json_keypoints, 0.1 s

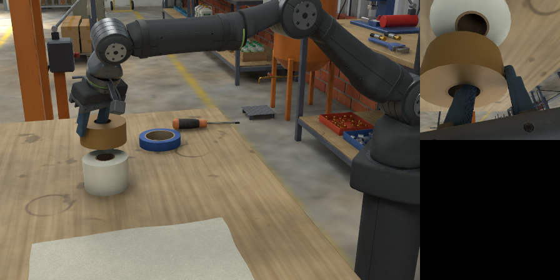R 602 -548 133, -8 -43 -90, 98 -20 0, 39. Camera 1372 234 515, -79 -49 -36, -52 85 0
{"arm": {"points": [612.3, -496.6, 241.4, 573.5, -542.0, 133.2, 631.2, -553.6, 133.4]}}

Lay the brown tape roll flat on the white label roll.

{"arm": {"points": [638.2, -473.2, 238.8, 601.9, -518.2, 130.7, 650.5, -529.6, 130.6]}}
